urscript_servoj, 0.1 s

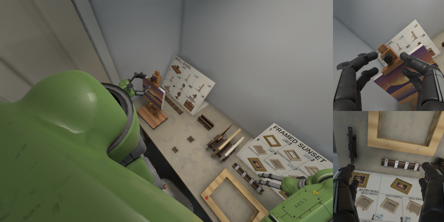R joints 17 -23 66 69 122 145 15, 436 -303 181, 0 0 -100, 0 100 0, 126, tips 18 -74 147, 18 74 147, -18 74 147, -18 -74 147. L joints 76 -25 51 88 111 -105 16, 405 492 370, 98 -10 -18, -19 -72 -67, 42, tips 18 29 147, 18 -29 147, -18 -29 147, -18 37 147. Torso joints 843. Base. Head 42 55. Camera 86 49 859, 42 38 -82, 66 -75 0
servoj([0.2905, -0.4092, 1.1497, 1.2042, 2.1315, 2.5336, 0.2701]) # right
rq_move(0) # right
set_thumb([0.018, -0.074, 0.147]) # right
set_index([0.018, 0.074, 0.147]) # right
set_middle([-0.018, 0.074, 0.147]) # right
set_ring([-0.018, -0.074, 0.147]) # right
servoj([1.3309, -0.4393, 0.8988, 1.5384, 1.9311, -1.8388, 0.2789]) # left
rq_move(170) # left
set_thumb([0.018, 0.029, 0.147]) # left
set_index([0.018, -0.029, 0.147]) # left
set_middle([-0.018, -0.029, 0.147]) # left
set_ring([-0.018, 0.037, 0.147]) # left
set_torso([0.843])
set_base([0.000, 0.000, 0.0000])
set_head([0.7260, 0.9651])

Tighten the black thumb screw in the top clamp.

servoj([0.2898, -0.4066, 1.1477, 1.2026, 2.1320, 2.5326, 0.2715]) # right
servoj([1.4096, -0.4510, 0.9199, 1.5357, 2.0176, -1.9439, 0.3276]) # left
rq_move(156) # left
set_thumb([0.018, 0.033, 0.147]) # left
set_index([0.018, -0.032, 0.146]) # left
set_middle([-0.018, -0.033, 0.147]) # left
set_ring([-0.018, 0.033, 0.147]) # left
